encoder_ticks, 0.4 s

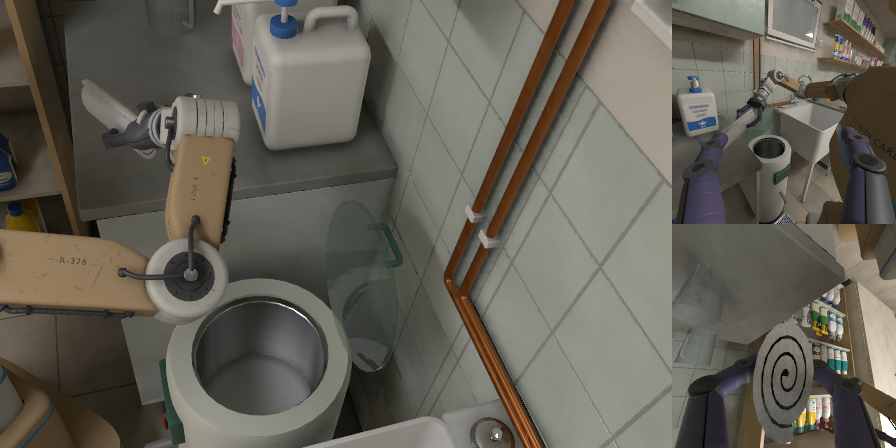R joints 60 56 -39 102 -70 19 -32, 433 -194 1031, 23 79 -58, -97 25 -4, 33, tips 0 -31 145, 0 18 144. L joints 36 58 -12 143 -40 22 -170, 264 104 1183, 6 -100 -8, -99 -7 13, 126, tips 0 75 146, 0 -74 147. Torso joints 490. Camera -153 -794 1772, 61 22 -76, 46 -88 12
2725,2688,1601,3206,1256,2263,1679,33,0,-31,145,0,18,144,2460,2713,1910,3674,1590,2299,111,126,0,75,146,0,-74,147,490

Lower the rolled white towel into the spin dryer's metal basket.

2851,2772,1499,3217,1216,2304,1573,18,0,-7,137,0,-15,128,2459,2713,1910,3675,1590,2299,111,126,0,75,146,0,-74,147,490
